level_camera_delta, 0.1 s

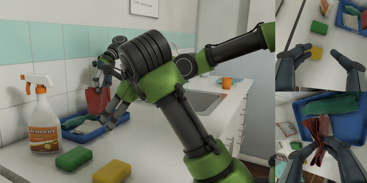R -161 219 925, -20 94 -29, 51 35 79, 0, tips 0 -10 146, 12 6 148, -12 6 147. L -60 200 538, -45 82 36, 39 -18 90, 44, tips 0 31 145, 12 -30 147, -12 -30 147. Base. Camera 381, 0 24 97, 100 -1 0

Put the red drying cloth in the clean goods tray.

R499508505502500510500t500518491i500483492m500487494 L500500500500500500501t500500500i500500500m500500500 B500500500
